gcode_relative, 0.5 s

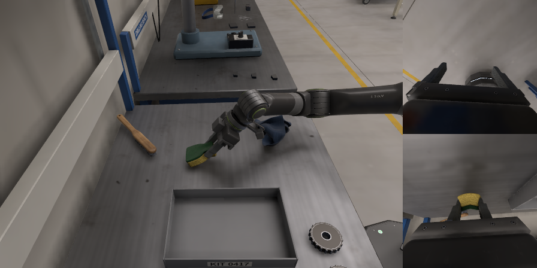R 582 -701 953, 45 -42 -79, 68 73 0, 36. L 641 234 685, 0 0 -100, 0 -100 0, 110. Camera 1010 -242 1547, -50 -57 -65, -72 69 -5

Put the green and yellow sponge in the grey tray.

T1 G91 G1 X-25.3 Y27.7 Z1.0 A2.4 B2.7 C1.8 S34.4
